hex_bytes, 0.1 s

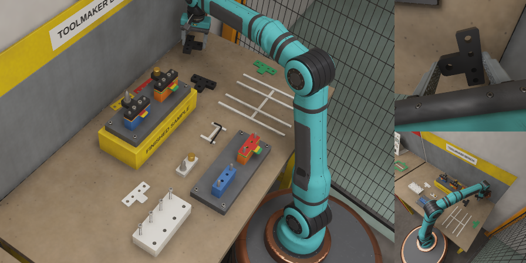R 66 1201 1498, 0 100 0, -99 0 17, 72. Camera 1292, 5 76 65, 100 -7 0

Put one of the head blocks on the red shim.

86578B75580C7F479770F
